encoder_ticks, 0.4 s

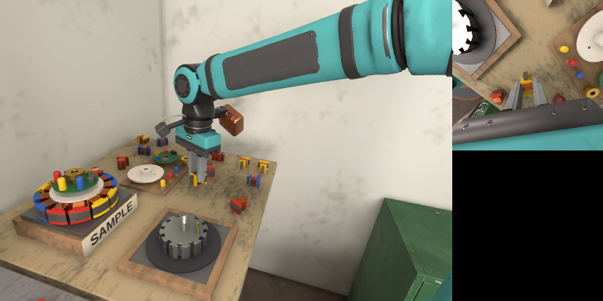R joints 9 -6 115 0 71 91, 577 -79 77, 0 0 -100, 98 -17 0, 20. Base. Camera 215 364 408, 49 -77 -42, -83 -56 6
2146,1983,3351,2047,2856,3088,20,0,0,2048

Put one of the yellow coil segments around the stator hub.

2081,1912,3401,2050,2879,3063,0,0,0,2048
